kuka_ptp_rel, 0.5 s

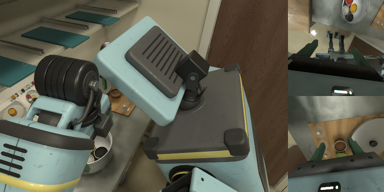R joints 122 50 -78 102 94 -102 -40, 514 -270 967, 0 0 -100, 100 4 0, 72. L joints 144 50 -53 115 -43 115 -93, 308 218 1206, 1 -21 -98, -2 -98 21, 110. Torso joints 364. Base. Camera 129 464 1582, 22 -75 -63, -95 -31 4

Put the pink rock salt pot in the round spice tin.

R: PTP_REL {A1 -0.73, A2 11.92, A3 0.09, A4 -4.84, A5 -2.15, A6 -0.23, A7 -28.45}
L: PTP_REL {A1 -0.28, A2 0.15, A3 -0.05, A4 0.22, A5 -0.12, A6 -0.14, A7 -0.11}
SET_torso({t1 1.5})
